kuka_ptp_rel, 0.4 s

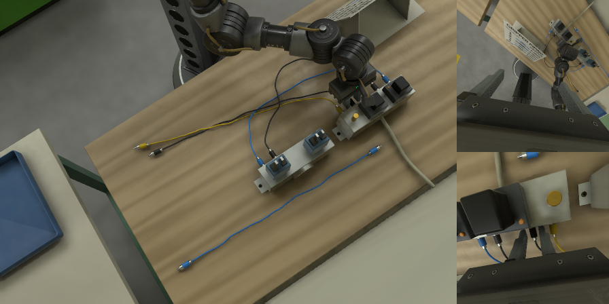R joints 16 0 -17 85 25 -89 21, 545 -204 44, 21 -3 -98, -47 -88 -7, 24. L joints 147 -3 -122 93 -49 55 -169, 457 1 571, 0 0 -100, 0 -100 0, 110. Torso joints 941. Base. Camera 535 -691 1111, -19 18 -96, 87 48 -8

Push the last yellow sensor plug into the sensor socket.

R: PTP_REL {A1 0.04, A2 0.34, A3 -0.59, A4 0.86, A5 0.26, A6 -0.85, A7 0.30}
L: PTP_REL {A1 0.06, A2 0.10, A3 0.08, A4 0.16, A5 -0.01, A6 -0.05, A7 0.08}
